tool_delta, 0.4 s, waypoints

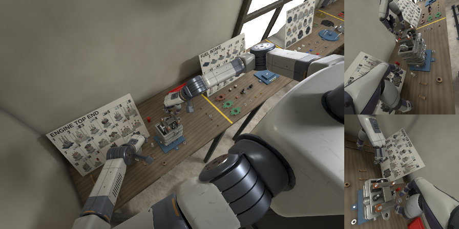R -3 722 475, 1 100 1, -99 1 14, 14, tips 15 27 125, 15 68 126, 6 44 74, -10 40 66, -21 39 59. L -151 780 296, 0 100 0, -22 0 -98, 81, tips 15 2 124, 24 -95 125, 6 -95 125, -10 -40 66, -21 -39 59. Base. Camera 950, 0 84 54, 100 0 0

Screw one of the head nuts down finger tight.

R499501499499500424501t500500499i500500500m500500500r499500500l500499500 L499500501501500501501t500500500m500500500r500500499l500500499 B500500500
